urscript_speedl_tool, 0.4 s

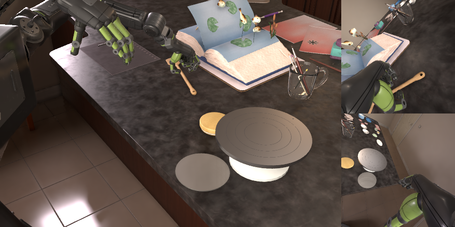R -147 380 770, 0 100 0, 98 0 -18, 96, tips 15 -12 123, 21 106 124, 4 106 125, -13 107 122, -28 104 102. L 42 737 1316, -1 100 0, -95 -1 -32, 15, tips 17 -26 106, 17 -68 108, 6 -43 74, -10 -40 66, -22 -39 59. Camera 794, -1 57 82, 100 1 0

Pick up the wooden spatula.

speedl(in_tool([0.000, 0.000, 0.000, 0.00, 0.00, 0.00]), a=5) # right
rq_move(0) # right
set_thumb([0.000, 0.000, 0.000]) # right
set_index([0.000, 0.000, 0.000]) # right
set_middle([0.000, 0.000, 0.000]) # right
set_ring([0.000, 0.000, 0.000]) # right
set_little([0.000, 0.000, 0.000]) # right
speedl(in_tool([-0.134, -0.048, -0.001, 0.01, 0.01, 0.06]), a=5) # left
rq_move(214) # left
set_thumb([0.000, 0.000, 0.000]) # left
set_index([0.000, 0.000, 0.000]) # left
set_middle([0.000, 0.000, 0.000]) # left
set_ring([0.000, 0.000, 0.000]) # left
set_little([0.000, 0.000, 0.000]) # left
